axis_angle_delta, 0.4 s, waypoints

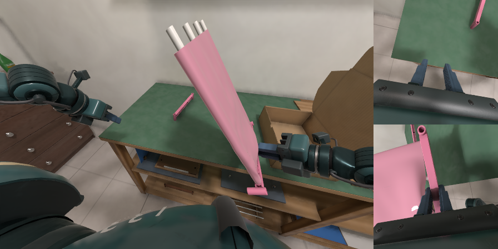R 388 -118 124, 41 75 -51, -1 -56 -83, 15. L 373 368 150, 54 -2 -84, -1 -100 1, 36. Base. Head 15 42. Camera 110 21 433, 72 19 -67, 26 -97 0

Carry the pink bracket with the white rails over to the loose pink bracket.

right position: 0.0 0.0 0.0; rotation: 1.00 -0.09 -0.03 0.2; gripper: 0.0
left position: 0.0 0.0 0.0
base: 0.7 0.6 0.0
head: 0.0 -0.1
